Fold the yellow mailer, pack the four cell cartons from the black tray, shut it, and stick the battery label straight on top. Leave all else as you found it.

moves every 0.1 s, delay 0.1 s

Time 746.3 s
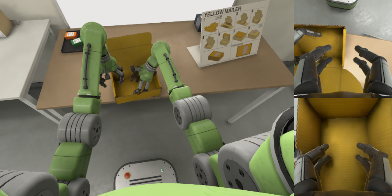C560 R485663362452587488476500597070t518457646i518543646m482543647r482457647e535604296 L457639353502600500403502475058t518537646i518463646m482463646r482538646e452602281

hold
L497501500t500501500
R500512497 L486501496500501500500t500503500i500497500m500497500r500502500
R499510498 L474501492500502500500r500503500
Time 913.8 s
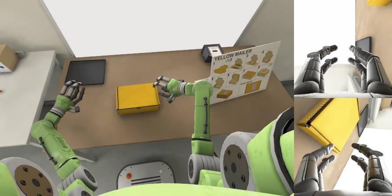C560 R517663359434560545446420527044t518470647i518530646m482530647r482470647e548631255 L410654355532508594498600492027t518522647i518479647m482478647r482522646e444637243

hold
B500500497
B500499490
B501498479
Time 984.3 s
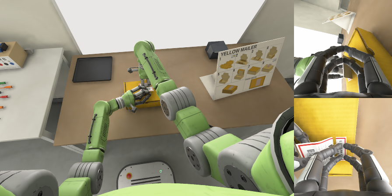C560 R497675376500600500486500599003t518490647i518509646m482509646r482490647e525606304 L501667354586514549498597474000t518507643i518498642m482496643r482505643e449637250

Rr500501500
hold
R501506498t500501500i500502501
Rm500502501
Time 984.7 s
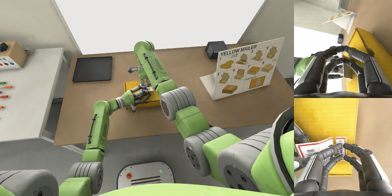C560 R497675376500600500486500599003t518490647i518508646m482509646r482490647e525606305 L500667354586514549498597474000t518507643i518498642m482496643r482505643e449637250

hold
hold
Ri500503502r500501500
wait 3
Rm500503502
Rt501500500i500504502
Rr500502500
hold
Ri500505502
Rm500504502
Rt499499501
hold
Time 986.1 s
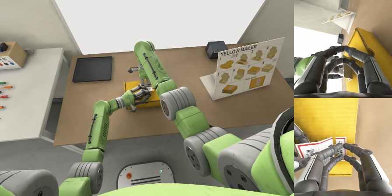C560 R497675376500600500486500599001t519491647i518508646m482509646r482491646e525606305 L501667354586514549498597474000t518507643i518498642m482496643r482505643e449637250

Ri500506503m500505502r500499500
Rr500499500
hold
hold
Ri500507502
Rt500498500m500506502
Ri500507503
Ri500507503m500506503
hold
hold
Ri500508503
Rm500507503
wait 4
Ri500509503
Rt499500500i500509504m500508503
hold
hold
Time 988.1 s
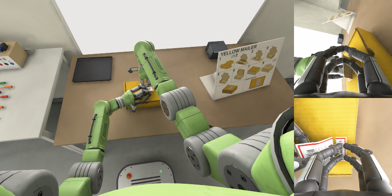C560 R497675376500600500486500599003t518490647i518509646m482509646r482491646e526606305 L501667354586514549498597474000t518507643i518498642m482496643r482505643e449637250

hold
Rt501501500i500509504
hold
hold
Rm500508503
Ri500510504
Rm500509504
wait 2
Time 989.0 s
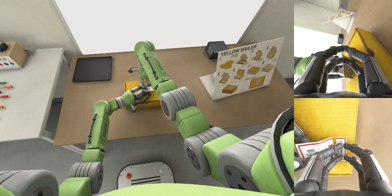C560 R497675376500600500486500599002t519491646i518509647m482509647r482491646e526606305 L501667355586514549498597474000t518507643i518498642m482496643r482505643e449637250

Ri500510504
hold
hold
Rm500509503
hold
hold
hold
hold
hold
Ri500511503
hold
hold
Ri500510504m500509503
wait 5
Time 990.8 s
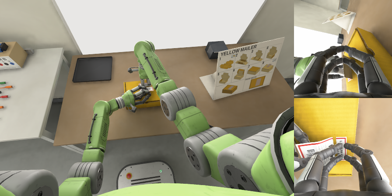C560 R497675376500600500486500599003t519491646i518510647m482510647r482491646e526606305 L501667355586514549498597474000t518507643i518498642m482496643r482505643e449637250

hold
L500499500t500478486i500529478m500532477r500468477
L500498500t500481489i500526482m500528481r500472481
L500497500t500487493i500518489m500520488r500479488
Ri500509504 L501497499t500499499i500502499m500504498r500496498
Rm500509503 Lt500507503i500489504m500491503r500508503
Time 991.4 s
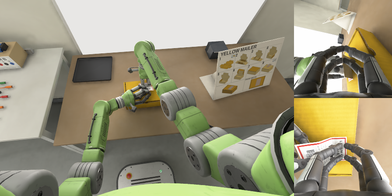C560 R497674376500600500486500599003t519491646i518510647m482510647r482491646e526606305 L501666355586514549498597474000t518508644i518497642m482495643r482506643e449636250

Rt500499500 Lt500507503i500488504m500489504r500510503
Rm500508503 L501501496m500488504r500510504
L501501492m500495502r500509503
L502500490m500499500r500507502
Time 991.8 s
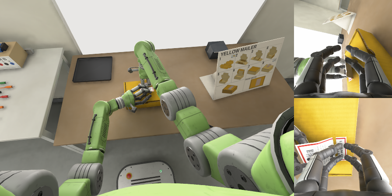C560 R497674376500600500486500599004t519490646i518510647m482511647r482491646e526606305 L501666353586514549498597475013t518515646i518486646m482484647r482515647e449637248

Rm500507503 L503500489
L503499486
L502498482r500497499
Rm500505502e500503501 L499496480r500495499e500496482
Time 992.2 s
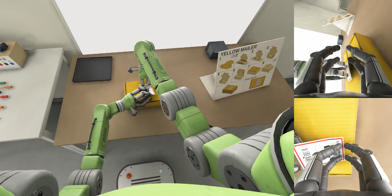C560 R497674376500600500486500599005t519490646i518511647m482512647r482491646e526606304 L501666347586515549498597475013t518515647i518485646m482485647r482520648e449637242

Ri500508502 L497495481r500496499
R501507498i500507502m500504502 L498496489r500496499
Ri500506502 Lr500497499
Rm500503501 L500500500r500497500
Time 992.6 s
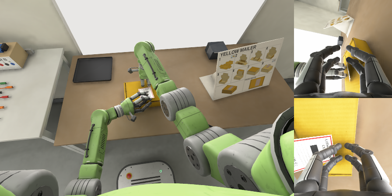C560 R497675376500600500486500599006t519490646i518511647m482512648r482491646e526607305 L500665342586514549498597475013t518515647i518485646m482485647r482516647e449636237

Rm500502501 Lr500498500
Ri500506502
Ri500506502
R501506497i500505502m500502501
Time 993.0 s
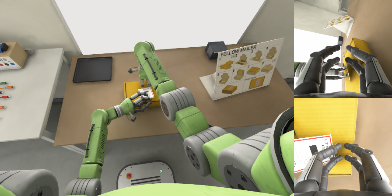C560 R497675376500600500486500599005t519490646i518511647m482511647r482491646e525607305 L500665342586514549498597475013t518515647i518485646m482485647r482514647e449636237

R501502497
R501498498m500501501
R501494498m500500501
R501490499500499500500i500503501m500498500 Lt500497500i500502501m500503500
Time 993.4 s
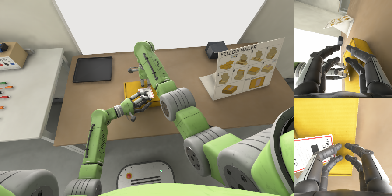C560 R497675375500600500486501599007t519490646i518513648m482513648r482491646e526607304 L500665342586514549498597475013t518515647i518485646m482485647r482514647e449636237

R502487499500493500500i500497499m500497499 Lt500495500i500504500m500505500
R502485500500486500500i500495498 Lt500495500i500505500m500505500
R502485501500483500500 Lt500495500i500505500m500505500
R501487502500482500500m500499499 Lt500495500i500505500m500505500
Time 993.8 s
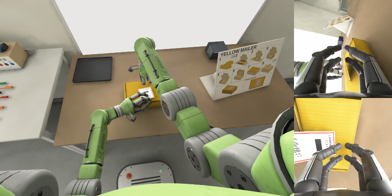C560 R498669376500600500473500596006t519490646i518511647m482510647r482491646e526606304 L500665342586514549498597475005t518510647i518489647m482489647r482514647e449636236

R501491501499482500500 Lt500495500i500505500m500505500
R502496500499482500500 L501500500t500499499i500502499m500502499r500498499
R502498499500482500500 L501499502t500492496i500512494m500512494r500486495
R502498499500483500500 L501499505t500482489i500527483m500526484r500471485
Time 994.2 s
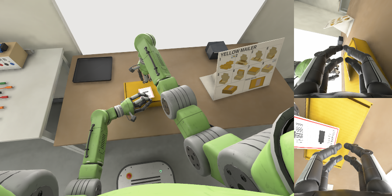C560 R498667376500600499448501586004t519490646i518510647m482509646r482491646e526605305 L501665342586514549498597474000t518506646i518493647m482494646r482513646e449636236

R502498498500483500500 L501498506500501500500t500472481i500539470m500536471r500461473
R502499498500482500500 L501498506t500471479i500540467m500538468r500461470
R502499498500482500500 L500499506i500540468m500537469r500462471
R502499498500483500500 L500499506500501500500m500537470
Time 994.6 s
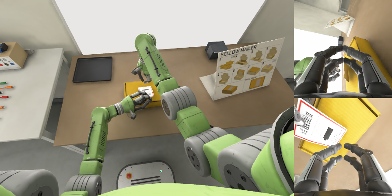C560 R499666376501600499428501569004t519490646i518510647m482509646r482491646e526606304 L501665345587514548498597474000t518504645i518495645m482497644r482507644e449636239

R502499498500483500500 L500499506
R502499498500482500500e501506501 L500500506
R502499498500482500500 L500501506500501500500e500500510
R502499499500482500500 L500500507
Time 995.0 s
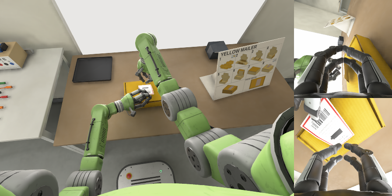C560 R499665375501600500413501548004t519490646i518510647m482509646r482491646e527606304 L501664347587514547498597474000t518504645i518495645m482498644r482507644e449636243

R502498499500483500500 L500498507501501500500
R501499498500483500500 L500501506
R501498498500482500500 L499500507500501500500
R502498499500482500500 L499500506
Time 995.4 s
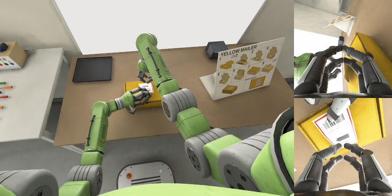C560 R500665375501600500403501524004t519490646i518510647m482509646r482491646e527608303 L501665351588514546498597475000t518504645i518495645m482498644r482507644e449636247

R502498499500483500500 L500500503
R502498498500483500500
R502498498500482500500 L501499499
R502498498500483500500
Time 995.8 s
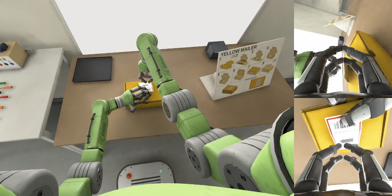C560 R501665375501600500400501498004t519490646i518510647m482509646r482491646e527609303 L500665352588514545498597475000t518504645i518495645m482498644r482507644e449636249

R501498499500490500500
hold
R500500499
R500500499500500500500
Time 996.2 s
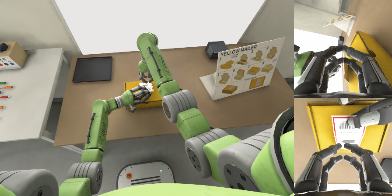C560 R501664375501600500401501486004t519490646i518510647m482509646r482491646e527609303 L500665352588514545498597475000t518504645i518495645m482498644r482507644e449636249

hold
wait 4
L501500499
hold
hold
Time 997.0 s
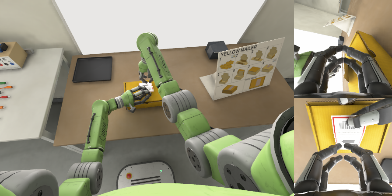C560 R501664375501600500401501486004t519490646i518510647m482509646r482491646e527609303 L501665352588514545498597475000t518504645i518495645m482498644r482507644e449636249

hold
L500501497495499499500
L500502496490499497500
L500502497488499497500
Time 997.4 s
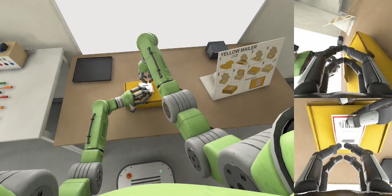C560 R501664375501600500401501486004t519490646i518510647m482509646r482491646e527609303 L501665351588515545500595468000t518504645i518495645m482498644r482507644e449636249

L500501499488500498500
L500500500488500498500
L501500500488500498500
L501501500488500498500
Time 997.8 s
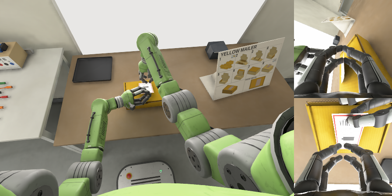C560 R501664375501600500401501486004t519490646i518510647m482509646r482491646e527609303 L501666351588519542503588453000t518504645i518495645m482498644r482507644e449635250

L501501501487500498500
L500501502486500498500
L500501502486500498500
L499500502487500498500
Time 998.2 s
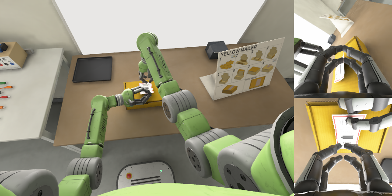C560 R501664375501600500401501486004t519490646i518510647m482509646r482491646e527609303 L501667352589525537506576435000t518504645i518495645m482498644r482507644e449633254

L499501502489500499500
L500501502490500499500
L500501502490500499500
L500500501494500499500
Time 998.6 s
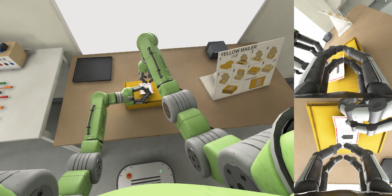C560 R501664375501600500401501486004t519490646i518510647m482509646r482491646e527609303 L501668353590529533507565424000t518504645i518495645m482498644r482507644e448632257

L500500500
hold
hold
R501505496
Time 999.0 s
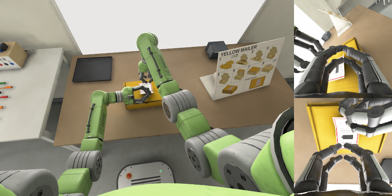C560 R501664375501600500401501486004t519490646i518510647m482509646r482491646e527609303 L500668353590529533508563423000t518504645i518495645m482498644r482507644e448631258

R501512494 L500500500
R501516493 L501501500
R501516492
R501514493e501511496
